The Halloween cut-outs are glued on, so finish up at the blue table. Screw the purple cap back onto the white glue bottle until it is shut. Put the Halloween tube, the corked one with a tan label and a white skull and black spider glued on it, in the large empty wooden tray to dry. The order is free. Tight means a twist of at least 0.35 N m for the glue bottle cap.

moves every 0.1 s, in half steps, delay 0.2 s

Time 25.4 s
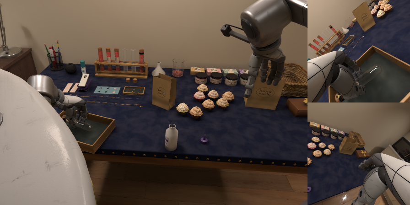C534 R580585394499600500575501566104t509490633i525612635m507613635r489613631e588534293 L430651429500600500449500414019t515470634i525436635m506435636r489435631e340595364

L500514498t498479494
L500510498t497479494
L500508496t497479494
L500504496t497479494
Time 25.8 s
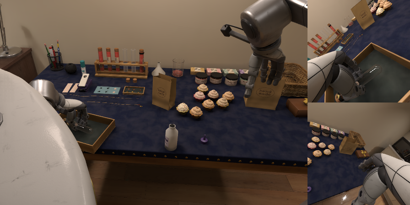C534 R580585394499600500575501566104t509490633i525612635m507613635r489613631e588534293 L430656429500600500449500414018t515470634i525436635m506435636r489435631e341597363

L500502498t497479494i499510497
Lt497479494
L500500498t497479494
Lt497479493
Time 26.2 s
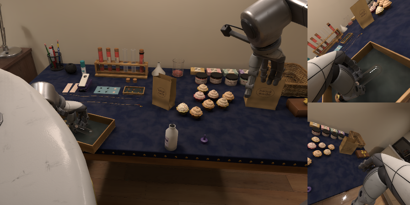C534 R580585394499600500575501566104t509490633i525612635m507613635r489613631e588534293 L430657428500600500449500414019t515470634i525436635m506435636r489435631e341599363

Lt497479493
Lt497479493
Lt497479493
L500498498t497479494
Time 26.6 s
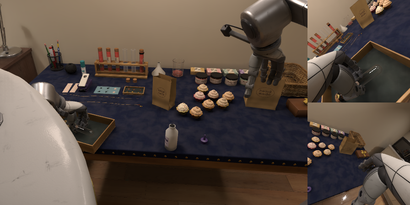C534 R580585394499600500575501566104t509490633i525612635m507613635r489613631e588534293 L430658429500600500449500414019t515470634i525435636m506435636r489435631e341599363

Lt497479494
Lt497479494
Lt497479494
Lt496479493
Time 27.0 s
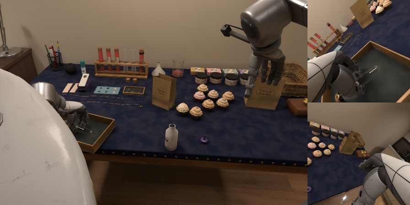C534 R580585394499600500575501566104t509490633i525612635m507613635r489613631e588534293 L430658429500600500449500414019t515470634i525435636m506435636r489435631e341599363

Lt496479493
Lt497485496i499507497m500504498r500502499
Lt499496499i500502499m500501499r500501500
Lt500501500i500499500m500499500r500499500
L500498498
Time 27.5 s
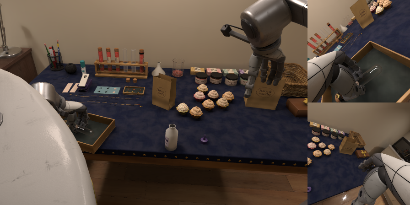C534 R580585394499600500575501566104t509490633i525612635m507613635r489613631e588534293 L430658429500600500449500414019t515470634i525435635m506435636r489435631e341599363

Lt500501500i500499500m500499500r500499500
Li500499500m500499500r500499500
Lt500503500i500496500m500497500r500497500
Lt499506500i500491500m500491500r500491500
